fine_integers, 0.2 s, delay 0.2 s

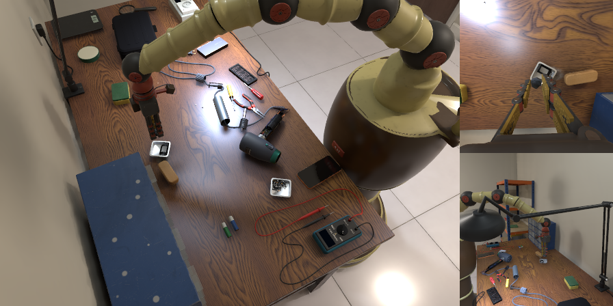R 749 -326 98, 0 0 -100, 0 100 0, 26. Camera 847 438 1020, -26 -50 -82, -90 44 1
74875,-32563,9780,-35,-31395,67,2551

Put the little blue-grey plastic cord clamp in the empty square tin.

76334,-31193,7036,-42,-31492,37,1596
